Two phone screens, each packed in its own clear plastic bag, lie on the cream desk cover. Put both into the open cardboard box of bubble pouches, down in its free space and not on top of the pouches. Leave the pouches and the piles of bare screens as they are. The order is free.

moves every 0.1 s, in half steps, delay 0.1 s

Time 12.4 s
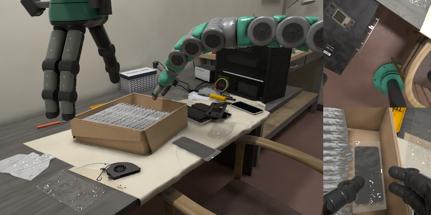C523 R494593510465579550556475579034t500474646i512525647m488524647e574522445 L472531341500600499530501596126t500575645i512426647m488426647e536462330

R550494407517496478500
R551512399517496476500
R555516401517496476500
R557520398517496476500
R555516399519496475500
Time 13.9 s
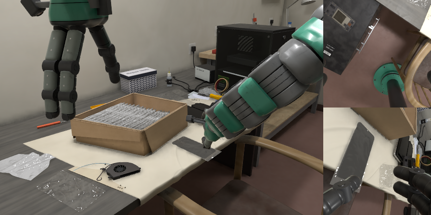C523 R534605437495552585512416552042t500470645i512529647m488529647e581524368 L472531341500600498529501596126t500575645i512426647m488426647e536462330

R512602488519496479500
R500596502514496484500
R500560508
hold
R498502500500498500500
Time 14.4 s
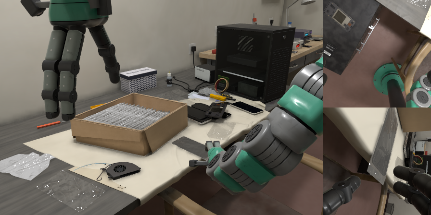C523 R536625435500541591498409541042t500470645i512529647m488529647e575544366 L472531341500600498529501596126t500575645i512426647m488426647e536462330

hold
R498502502t500503500i500497500m500497500
R494510518t500505500i500495500m500495500
R489520534500502500500m500495500
R489520538t500505500i500495500m500495500
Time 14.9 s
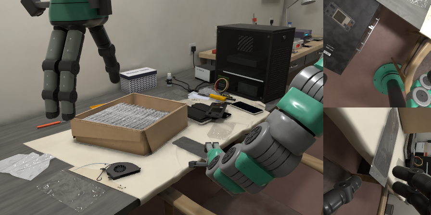C523 R535627437500541591498409541035t500473645i512526646m488526647e574547369 L472531341500600499529501596126t500575645i512426647m488426647e536462330

R493512530t500505500i500495500m500495500
R497506524t500505500i500495500m500495500
R498504518t500505500i500495500m500495500
R498502512t500505500i500495500m500495500
Rt500505500i500495500m500495500
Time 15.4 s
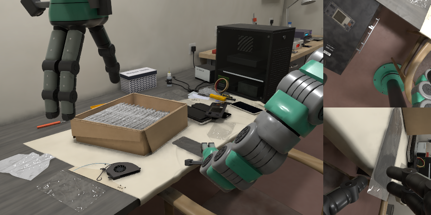C523 R534630444500541591498409541022t500480645i512519646m488519647e572549374 L472531341500600499529501596126t500575645i512426647m488426647e536462330

Rt500504500i500495500m500494500
Rt500504500i500495500m500494500
Rt500504500i500495500m500494500
Rt500505500i500495500m500494500
Rt500499500i500495500m500494500
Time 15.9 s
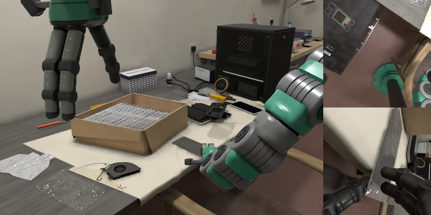C523 R534630444500541591498409541008t500486645i512512647m488511647e572549374 L472531341500600499529501596126t500575645i512426647m488426647e536462330

Rt500499500i500498500m500499499
Rt500511495i500493496m500491495
Rt500523489i500486493m500484492
R502498498t500529484i500480490m500478489
R514486492496500504500t500526485i500480490m500478489
R528470483492500510500
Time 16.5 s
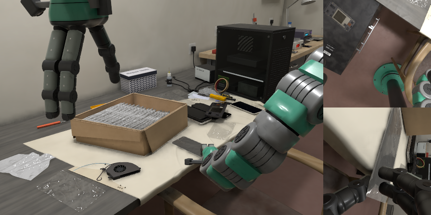C523 R534629444500541591498409541002t500490645i512509646m488509646e573547373 L472531341500600499529501596126t500575645i512426647m488426647e536462330

R534442481488502514500e535414471
R532418483484504516500e541390479
R522396485483504520500e548376489
R512386492483504520500 L500500500
R506382496483504520500t500522488i500479489
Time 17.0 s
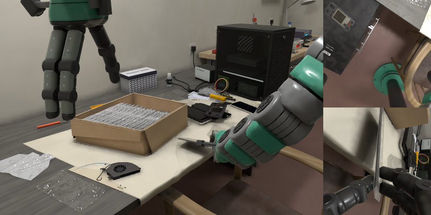C523 R541613440494549587511414549000t500492643i512509646m488508646e583527368 L472531341500600499530501596126t500575645i512426647m488426647e536463330

R504384500483504520500t500520489m500477488
R500382504483504522500i500477488m500476487
R498388514483506522500
R485402536481504525500
R472420561481504527500e528426585
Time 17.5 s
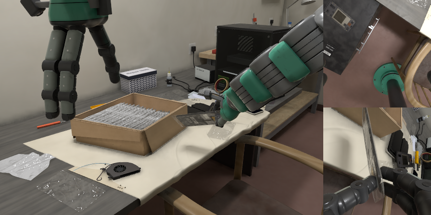C523 R541584441486560579528426562000t500493643i512509646m488509647e597497373 L472531341500600499529501596126t500575645i512426647m488426647e536463330

R458450585481504525500
R446472595485504522500
R441490600487502520500
R439498600489500520500
R441508602488500518500t500519490i500477487
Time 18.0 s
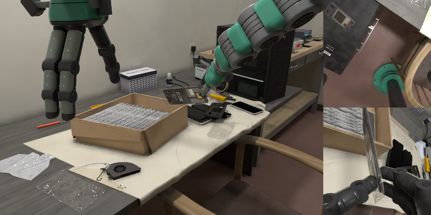C523 R530571461476568569543444571000t500493643i512509647m488509647e598487398 L472531341500600499529501596126t500575645i512426647m488426647e536462330

R439510602488500518500
R439508600489500520500
R441506600489500520500
R441508602489500520500
R441508602489500520500
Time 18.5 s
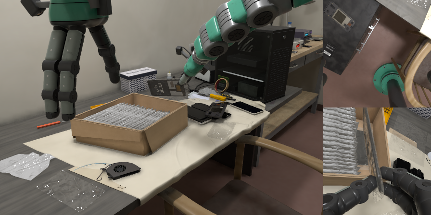C523 R514573487467572561552460575000t500493643i512509646m488509647e592493424 L472531341500600499529501596126t500575645i512426647m488426647e536462330

R441504600491500520500
R444506589492500518500
R463502555496498512500
Rt500518491m500476486
hold
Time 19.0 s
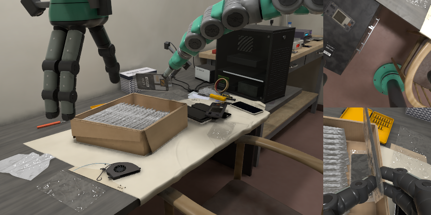C523 R502575510458573554557475578000t500493643i512509646m488509647e586504444 L472531341500600499530501596126t500575645i512426647m488426647e536462330

R498500498502500504500
hold
hold
R492538500500500498500
R484576500498500496500
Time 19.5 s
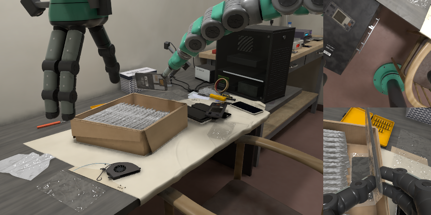C523 R501574510456571555557475578000t500492643i512509646m488508647e587504444 L472531341500600499529501596126t500575645i512426647m488426647e536462330

R486598500498500496500
R494596498498502496500
R500584498
R500570496498500498500
R500554498
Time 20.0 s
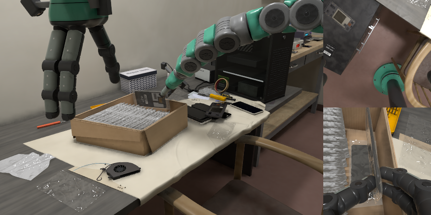C523 R499596510460574554557475578000t500492643i512509646m488508647e580517446 L472531341500600499529501596126t500575645i512426647m488426647e536462330

R498540498
R500522500500500498500i500477486
hold
hold
hold
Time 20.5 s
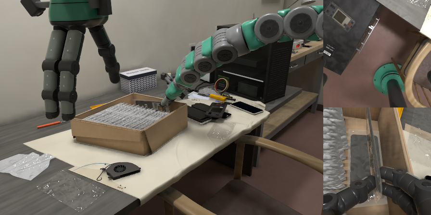C523 R499605509461575553557474578000t500492643i512509646m488508647e578523447 L472531341500600499529501596126t500575645i512426647m488426647e536462330

hold
R498502498t500514493i500482490m500482490
R498504498t500505498i500494497m500494497
R500500500t500499500i500501500m500501500
R502494500t500499500i500501500m500501500
R500494500t500498500i500501500m500501500
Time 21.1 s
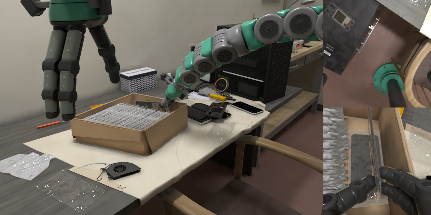C523 R499605509461575553557474578002t500491644i512510646m488510647e578523446 L472531341500600499529501596126t500575645i512426647m488426647e536462330

Rt500498500i500502500m500502500
R500500500t500494500i500506499m500507499
Rt500493501i500506500
Rt500498501i500502500m500502500
R506470496t500494501i500505500m500505500
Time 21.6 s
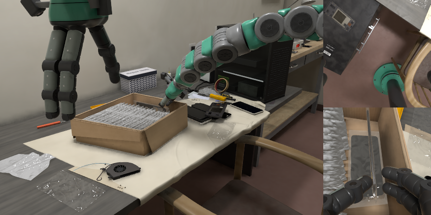C523 R499604509460575553557474578014t500484644i512515646m488515646e578523446 L472531341500600499529501596126t500575645i512426647m488426647e536462330

R514428490t500490500i500510500m500510500
R528398481t500484500i500515500m500515500
R539394475t500482500i500518500m500518500
R551396469t500485500i500516500m500516500
R561408464
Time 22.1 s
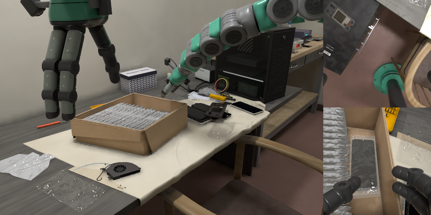C523 R504586506460574554557474578045t500468645i512530646m488530647e585508443 L472531341500600499529501596126t500575645i512426647m488426647e536462330

R571422460e571414478
R573426458e575420478
R555454467
R528478485
hold
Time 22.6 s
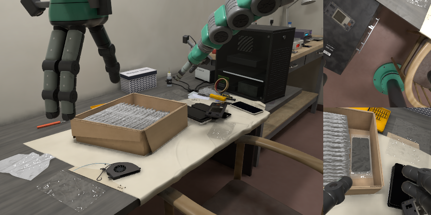C523 R520567496459574554557474578064t500459645i512540646m488540646e602487437 L472531341500600499530501596126t500575645i512426647m488426647e536462330

R500500500
hold
hold
hold
L500500500
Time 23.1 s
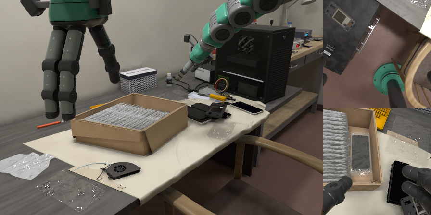C523 R520567496460575553557474578064t500459645i512540646m488540646e603486437 L472531341500600499529501596126t500575645i512426647m488426647e536462330

hold
hold
hold
hold
hold
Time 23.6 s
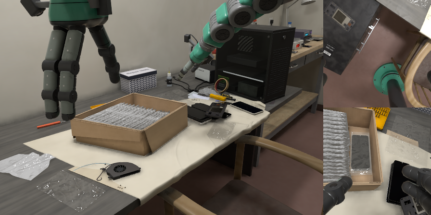C523 R521567496460575553557474578064t500459645i512540646m488540646e603486437 L472531341500600499529501596126t500575645i512426647m488426647e536462330

done
